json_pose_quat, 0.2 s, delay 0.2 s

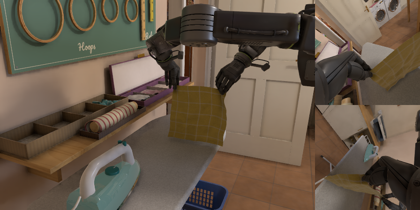R 356 64 1109, 44 -4 -90, 10 100 0, 0, tips 15 37 105, 14 44 106, 4 41 106, -10 36 101, -23 39 91. L 546 76 1109, -10 -1 -99, -11 99 0, 0, tips 12 -36 105, 16 -44 106, 5 -41 107, -11 -38 102, -23 -40 92. Base. Camera 79 1016 1366, 48 -82 -30, -86 -50 0
{"right": {"position": [0.356, 0.064, 1.109], "rotation": [0.226, 0.046, 0.973, -0.011], "gripper": 0.000, "thumb": [0.015, 0.037, 0.105], "index": [0.014, 0.044, 0.106], "middle": [0.004, 0.041, 0.106], "ring": [-0.010, 0.036, 0.101], "little": [-0.023, 0.039, 0.091]}, "left": {"position": [0.546, 0.076, 1.109], "rotation": [0.051, 0.056, -0.997, 0.003], "gripper": 0.000, "thumb": [0.012, -0.036, 0.105], "index": [0.016, -0.044, 0.106], "middle": [0.005, -0.041, 0.107], "ring": [-0.011, -0.038, 0.102], "little": [-0.023, -0.040, 0.092]}, "base": [0.000, 0.000, 0.000]}

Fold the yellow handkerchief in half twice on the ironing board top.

{"right": {"position": [0.354, 0.080, 1.101], "rotation": [0.225, 0.046, 0.973, 0.006], "thumb": [0.015, 0.058, 0.095], "index": [0.017, 0.029, 0.100], "middle": [0.004, 0.035, 0.102], "little": [-0.023, 0.040, 0.091]}, "left": {"position": [0.546, 0.093, 1.100], "rotation": [0.052, 0.053, -0.997, -0.017], "thumb": [0.015, -0.058, 0.095], "index": [0.016, -0.030, 0.101], "middle": [0.004, -0.033, 0.102], "ring": [-0.010, -0.038, 0.102]}}
